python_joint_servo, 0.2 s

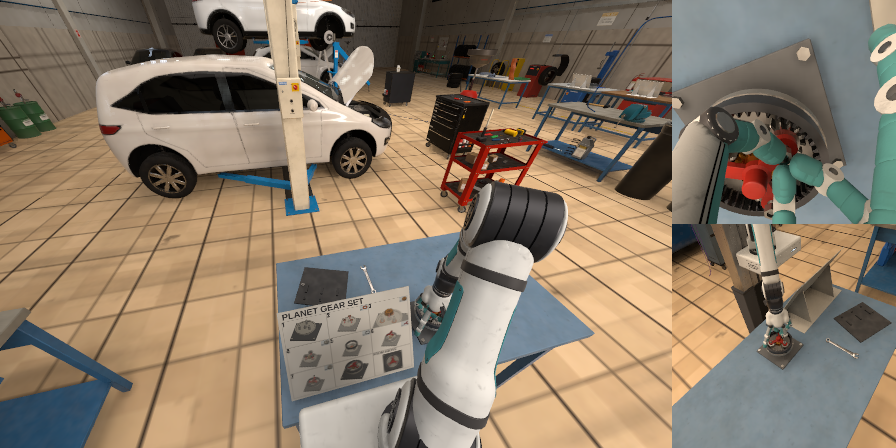R joints 41 29 124 0 27 -56, 381 -279 87, 0 0 -100, 96 27 0, 9, tips 0 -12 132, 93 -30 143, 7 10 133, -8 11 133, -95 -31 143. Torso joints 805. Base. Camera 25 166 883, 76 -18 -63, -23 -97 0
arm.servo_j([0.717, 0.510, 2.161, -0.004, 0.469, -0.983])
arm.gripper.move(0.009)
arm.move_thumb(0.000, -0.012, 0.132)
arm.move_index(0.093, -0.030, 0.143)
arm.move_middle(0.007, 0.010, 0.133)
arm.move_ring(-0.008, 0.011, 0.133)
arm.move_little(-0.095, -0.031, 0.143)
torso.move(0.805)
base.move(0.000, 0.000, 0.000)

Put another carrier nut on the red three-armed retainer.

arm.servo_j([0.718, 0.511, 2.162, -0.006, 0.468, -0.880])
arm.gripper.move(0.007)
arm.move_index(0.094, -0.031, 0.143)
arm.move_middle(0.007, 0.009, 0.132)
arm.move_ring(-0.008, 0.010, 0.132)
arm.move_little(-0.095, -0.031, 0.142)
